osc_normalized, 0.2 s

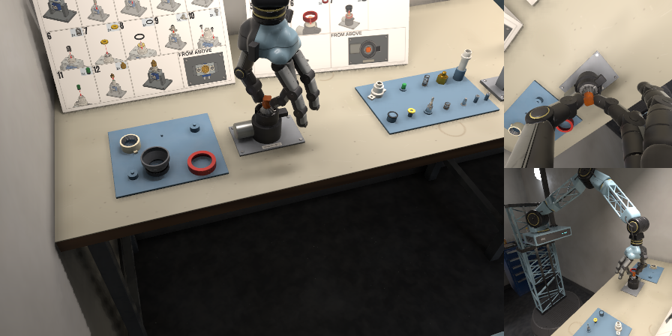R 797 148 111, -1 0 -100, -72 -69 0, 14, tips 0 -19 176, 30 94 176, 0 18 178, -30 94 176. Base. Camera 87 403 693, 66 -21 -73, -30 -95 0

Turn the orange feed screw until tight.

[0.001, 0.000, -0.001, 0.000, 0.000, -0.269, 1.00, 0.000, 0.000, 0.000, 0.000, 0.000, 0.000, 0.000, 0.000, 0.000, 0.000, 0.000, 0.000, 0.000, 0.000, 0.000]
